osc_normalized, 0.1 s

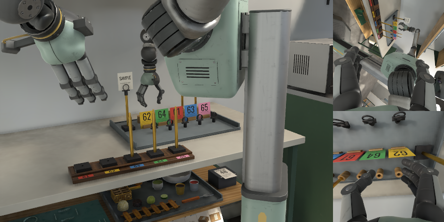R 448 -573 125, 0 0 -100, 73 68 0, 61, tips 0 -40 144, 23 38 147, 0 39 147, -23 38 147. L 207 366 450, 11 -87 -47, 24 -44 87, 126, tips 0 76 145, 23 -74 147, 0 -74 147, -23 -74 147. Base. Camera -145 944 527, 31 -91 -27, -95 -31 -3

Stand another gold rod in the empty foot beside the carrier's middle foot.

[0.009, -0.008, 0.001, 0.003, 0.005, -0.005, 0.04, 0.000, 0.000, 0.000, 0.000, 0.000, 0.000, 0.000, 0.000, 0.000, 0.000, 0.000, 0.000, -0.003, 0.000, 0.000, 0.000, 0.000, 0.000, -1.00, 0.000, 0.000, 0.000, 0.000, 0.000, 0.000, 0.000, 0.000, 0.000, 0.000, 0.000, 0.000, 0.000, 0.000, 0.000]
